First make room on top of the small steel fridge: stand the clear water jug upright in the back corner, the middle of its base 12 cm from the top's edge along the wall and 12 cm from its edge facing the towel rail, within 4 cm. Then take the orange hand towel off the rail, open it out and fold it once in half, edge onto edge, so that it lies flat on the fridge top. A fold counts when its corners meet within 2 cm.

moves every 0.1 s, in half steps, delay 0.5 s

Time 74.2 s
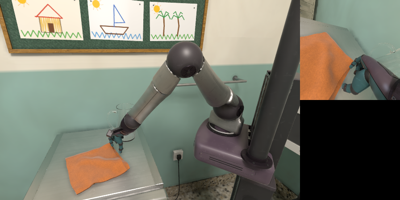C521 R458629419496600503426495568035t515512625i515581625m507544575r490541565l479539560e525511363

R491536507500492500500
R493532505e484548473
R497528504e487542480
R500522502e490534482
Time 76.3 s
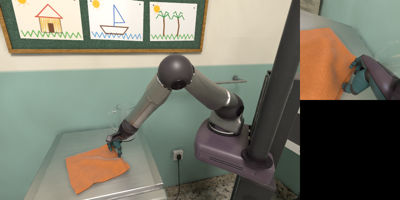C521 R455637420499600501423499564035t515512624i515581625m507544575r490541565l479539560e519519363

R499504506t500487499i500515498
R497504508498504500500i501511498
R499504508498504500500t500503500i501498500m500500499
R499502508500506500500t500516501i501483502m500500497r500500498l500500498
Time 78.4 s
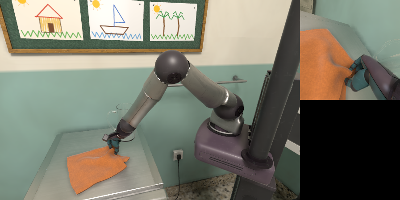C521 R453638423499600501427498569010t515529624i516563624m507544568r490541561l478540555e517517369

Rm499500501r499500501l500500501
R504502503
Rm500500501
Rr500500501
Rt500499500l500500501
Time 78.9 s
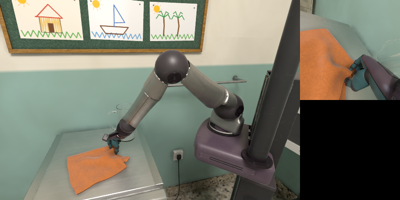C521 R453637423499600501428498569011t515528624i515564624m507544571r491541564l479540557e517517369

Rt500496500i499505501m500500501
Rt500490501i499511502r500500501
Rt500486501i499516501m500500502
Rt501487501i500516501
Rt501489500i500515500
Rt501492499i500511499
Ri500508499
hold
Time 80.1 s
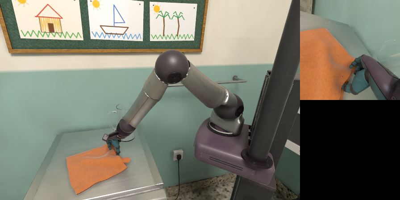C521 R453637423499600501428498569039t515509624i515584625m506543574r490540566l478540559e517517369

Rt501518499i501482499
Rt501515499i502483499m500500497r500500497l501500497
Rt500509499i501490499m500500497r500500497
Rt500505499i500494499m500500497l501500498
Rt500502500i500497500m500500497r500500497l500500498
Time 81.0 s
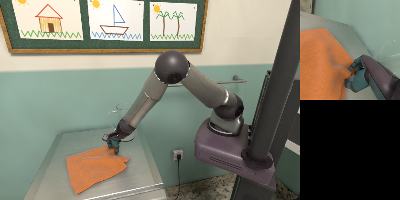C521 R453637423499600502428498569014t516527623i516569624m506543570r490540562l479540556e517517369

Rt500479501i499520501m500500506r500500504l500500503
Rt500476500i499525500m500500506l500499503
Rt500479499i500523499m500500505r500500502
Rt500485498i501516498r500500502l500500502
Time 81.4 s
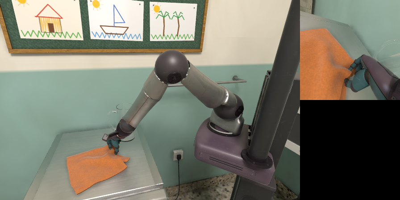C521 R453637423499600502428498569014t515527624i516568625m506543567r490541559l479540553e517517369

Rt500490499i501510499r500500502
Ri500506499r500500502
R504492501i500503500r500500502l501500501
R504474501t500499500i500501500l501499502
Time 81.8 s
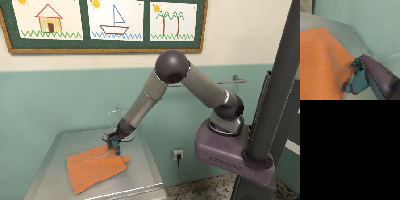C521 R453637423499600502428498569048t515504624i515590625m506543573r490541563l478540557e517517369

R508456499t500508501i500492501l501499501
R520444491498500500500t500515502i500485502m500500498r500500498l500500498
R531440478t501522501i501479501m500500497r500500497e546432529
R541440469498500498500t500499500i500502500m500500501r500500501l500500501e553432524
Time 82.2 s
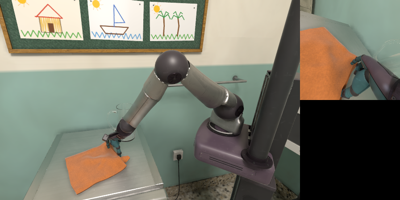C521 R453637423499600501428498569061t515495624i515599624m506543574r490540565l478540558e517517369

R541448469498500498500r500500502l500500502
R529464480i499511499
Rl500500501
hold
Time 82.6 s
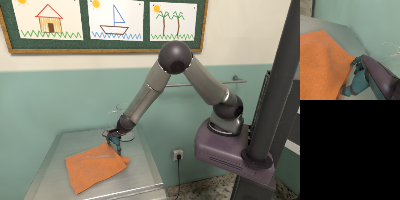C521 R455630421499600501428499569042t515508625i515585626m506543572r490540564l479540557e522508374

hold
hold
R499500492500488500500
R495500481500476500500
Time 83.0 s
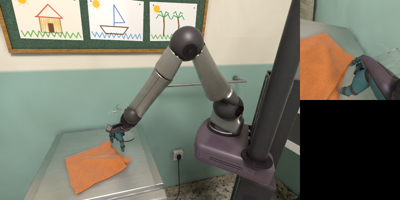C521 R460623417500600500428500569053t515501625i515593625m506543574r490540566l478539559e528500376

R490502472500464500500
R487502466500458500500
R485502463500454500500
R485502462498452500500e499528453
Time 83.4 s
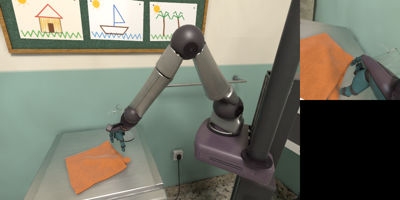C521 R460623417500600500427500568053t515500625i515593625m506543574r490540566l478539560e529500376

R485502462498452500500e498528457
R485502462500452502500e495526467
R485502462500452502500e494524475
R485502462500452502500
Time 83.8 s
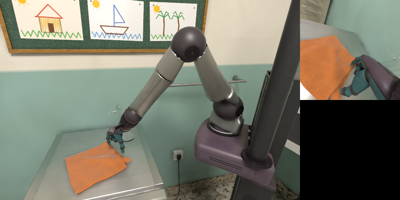C521 R458624412500600500414500551053t515500625i515593625m506543574r490540566l478539560e529502371

R485502463500452500500
R485502463500452500500
R485502463498452500500
R485502462498452500500
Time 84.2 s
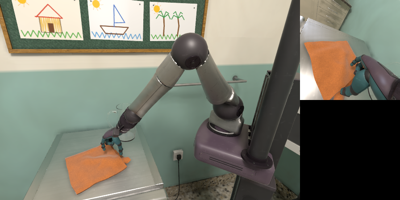C521 R455624406500600500403500526053t515500625i515593625m506543574r490540566l478539560e528507365

R485502462498452502500
R483502461500452502500
R485504463500452500500
R485504463500452500500
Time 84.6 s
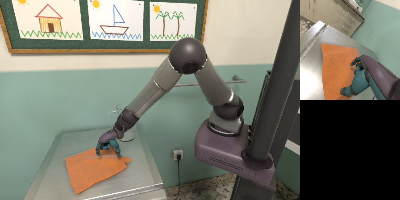C521 R452625399501600500400501499053t515500625i515593625m506543574r490540566l478539560e526509365

R485506463498452500500e477522507
R485510463498452500500
R484524467498454500500
R484536473500458502500
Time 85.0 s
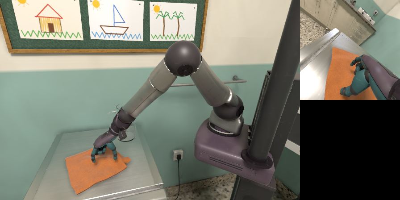C521 R449626393500600500404500472053t515500625i515593625m506543574r490540566l478539560e523511366

R488542484500472502500
R493542491500484502500
R499536496
R502532500
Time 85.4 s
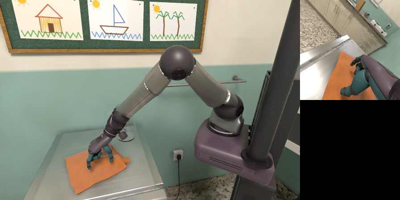C521 R446628387501600500415501447053t515500625i515593625m506543574r490540566l478539560e519515368

hold
R504510501
hold
hold
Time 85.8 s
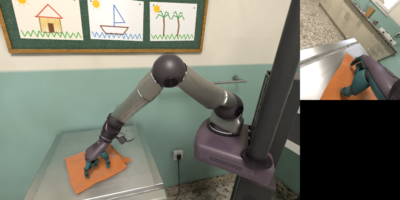C521 R444635385500600500422500437053t515500625i515593625m506543574r490540566l478539560e514521369

hold
R515500506500492500500
R531500512500482500500e497502506
R546500519498474500500e494500513
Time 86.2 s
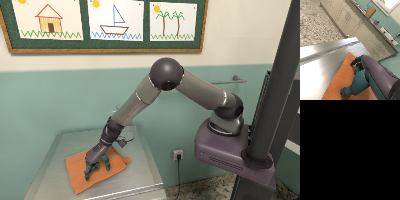C521 R444637385500600500423500437053t515500625i515593625m506543574r490540566l478539560e513522369

R555500524498468500500e494498515
R561500525498464500500
R563500525500462500500t501500499
R565500526500462500500
R565500526500462500500
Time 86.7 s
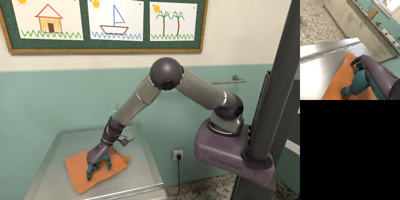C521 R447637386500600500428500431053t515501625i515593625m506543574r490540566l478539560e513522370

R565500526498462500500
R563500525498462500500t501498500e492504515
R563500527498464500500
R563500525500464500500
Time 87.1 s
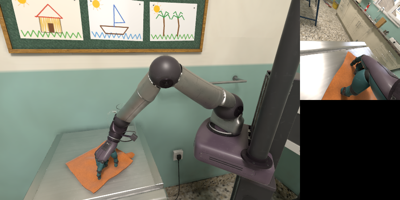C521 R457637390500600500443500418052t515502624i515593625m506543574r490540566l478539560e513521373

R563500525500464500500t501499501
R563500525500462498500t501499501
R563500525500462498500
R563500525498462498500e495504507
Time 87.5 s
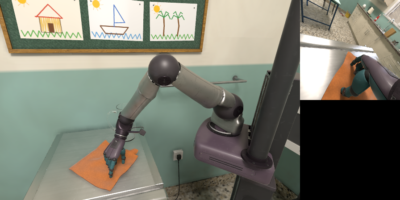C521 R467637394500600500462500408053t515501624i515593625m506543574r490540566l478539560e512520376

R565500526498462500500e495506505
R563500525498464500500
R559500525500466500500
R552498520500470500500t502500500
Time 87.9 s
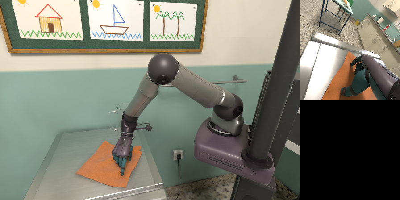C521 R476637397500600501482500402053t515500625i515593625m506543574r490540566l478539560e511520378

R536484513500480498500
R521466511
R511452522498504498500e516472504
R510448540500516500500t499500500e514470516
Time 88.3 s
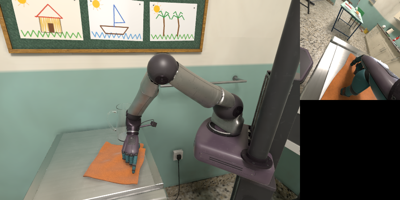C521 R486637401500600500502500400054t514500625i515593625m506543574r490540566l478539560e511520379

R513452566500530500500e506474531
R516460587500538500500e499480548
R517466593500540500500e494486554
R516472587500538500500e495490550
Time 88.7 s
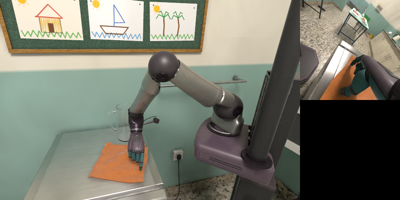C521 R490633403500600500510500400054t516500625i515593625m506543574r490540566l478539560e513517379

R512480560500526500500
R508490531
R505496511500506500500
hold
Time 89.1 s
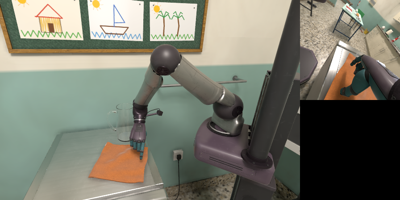C521 R492626416500600500491500400054t515500625i515593625m506543574r490540566l478539560e513513386

hold
R505504507500504502500t500505500i500493500
R508512511498506502500t500511500i500487500
R512518514496510501500t500511500i500487500
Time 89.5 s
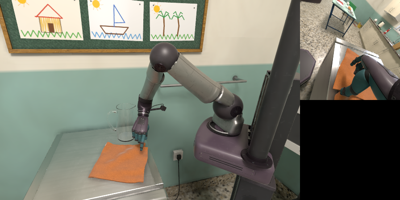C521 R493624423500600500480500402054t515500625i515593625m506543574r490540566l478539560e513512390

R514522516496512501500t500510500i500494500
R516522516496512501500t500499500
R516522516496512501500t500507499i501490499m500500499r500500499l500500499
R516524516496512501500t500502500i500498500m500501500r499500500l501500500
